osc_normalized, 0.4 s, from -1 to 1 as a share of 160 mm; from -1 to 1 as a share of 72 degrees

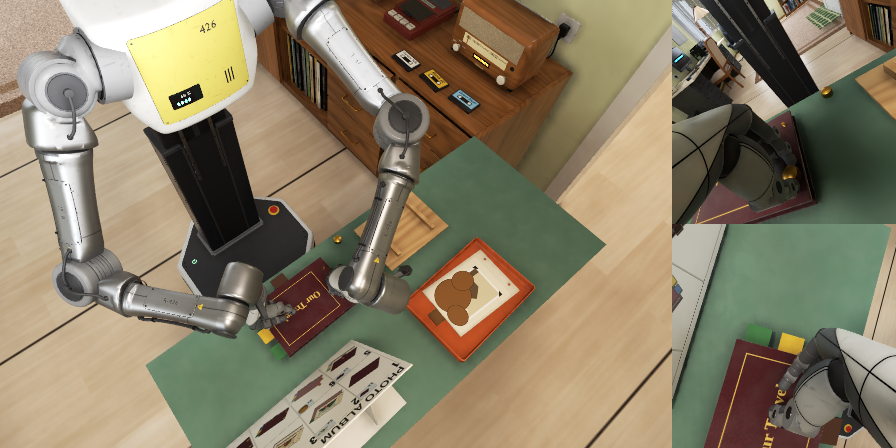R 520 -111 55, 24 67 -70, -23 -66 -71, 10, tips 16 32 134, 16 69 135, 6 47 80, -11 44 71. L 562 43 50, 0 -1 -100, 98 20 -1, 14, tips 16 -35 134, 26 -66 136, 7 -64 135, -11 -47 60. Base. Camera 851 -241 1108, -38 32 -87, 63 78 1

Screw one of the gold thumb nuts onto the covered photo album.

[0.000, 0.003, 0.001, 0.000, 0.000, 0.000, 0.57, 0.000, 0.000, 0.000, 0.000, 0.000, 0.000, 0.000, 0.000, 0.000, 0.000, 0.000, 0.000, 0.000, 0.003, 0.000, 0.000, 0.000, 0.000, 0.63, 0.001, 0.085, 0.020, 0.007, -0.068, 0.017, 0.000, -0.051, 0.011, 0.000, 0.000, 0.000, 0.000, 0.000, 0.000]
